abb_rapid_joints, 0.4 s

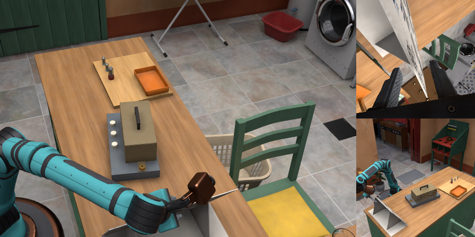R joints 70 18 65 44 96 -41, 471 -664 274, 64 27 -72, 21 84 50, 44. Base. Camera -6 -1228 1312, 47 57 -67, 80 -60 5
MoveAbsJ [69.8,18.2,65.2,44.4,96.2,-41.1], vmax, fine, tool0;
g_MoveTo 43.7;
Set_base [0.0,0.0,0.0];

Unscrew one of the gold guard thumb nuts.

MoveAbsJ [70.7,18.4,63.4,44.6,98.0,-40.7], vmax, fine, tool0;
g_MoveTo 47.7;
